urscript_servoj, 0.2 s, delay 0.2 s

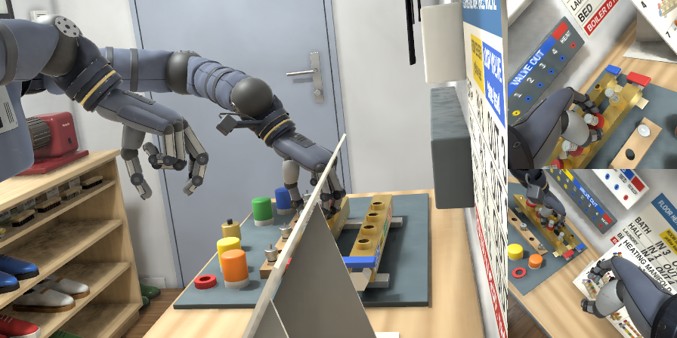R joints 99 67 -95 134 -118 72 -115, 456 -214 220, 0 0 -100, 99 14 0, 40, tips 15 19 124, 24 74 125, 7 74 125, -10 40 66, -22 39 59. L joints 79 25 -92 85 56 -51 41, 628 23 95, 2 -1 -100, -87 49 -3, 29, tips 15 -22 125, 24 -65 126, 7 -66 126, -10 -43 56, -22 -41 51. Torso joints 754. Base. Camera 688 -990 399, -15 97 -21, 98 12 -14
servoj([1.7194, 1.1662, -1.6537, 2.3410, -2.0638, 1.2547, -2.0152]) # right
rq_move(148) # right
set_thumb([0.015, 0.019, 0.124]) # right
set_index([0.024, 0.074, 0.125]) # right
set_middle([0.007, 0.074, 0.125]) # right
set_ring([-0.010, 0.040, 0.066]) # right
set_little([-0.022, 0.039, 0.059]) # right
servoj([1.3737, 0.4379, -1.6099, 1.4771, 0.9737, -0.8825, 0.7190]) # left
rq_move(178) # left
set_thumb([0.015, -0.022, 0.125]) # left
set_index([0.024, -0.065, 0.126]) # left
set_middle([0.007, -0.066, 0.126]) # left
set_ring([-0.010, -0.043, 0.056]) # left
set_little([-0.022, -0.041, 0.051]) # left
set_torso([0.754])
set_base([0.000, 0.000, 0.0000])

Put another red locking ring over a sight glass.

servoj([1.6652, 0.8944, -1.6688, 2.3581, -2.2004, 1.5316, -1.5247]) # right
rq_move(143) # right
set_thumb([0.015, 0.018, 0.124]) # right
set_index([0.024, 0.075, 0.125]) # right
set_middle([0.007, 0.075, 0.125]) # right
set_ring([-0.010, 0.041, 0.066]) # right
set_little([-0.021, 0.039, 0.059]) # right
servoj([1.4143, 0.4689, -1.5842, 1.5252, 1.0116, -0.9311, 0.7099]) # left
rq_move(132) # left
set_thumb([0.015, -0.015, 0.125]) # left
set_index([0.024, -0.078, 0.126]) # left
set_middle([0.007, -0.077, 0.125]) # left
set_ring([-0.010, -0.041, 0.058]) # left
set_little([-0.022, -0.040, 0.054]) # left
set_base([0.000, 0.000, 0.0002])
